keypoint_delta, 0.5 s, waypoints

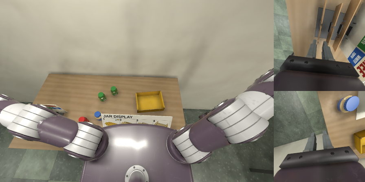R 417 754 188, 0 100 0, -98 0 18, 24. L -622 810 193, 0 100 1, 5 -1 100, 22. Base. Camera 916, 0 86 51, 100 0 0

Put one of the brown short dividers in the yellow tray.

R502502500499499499499499499 L502499500501499500501499500 B500541500
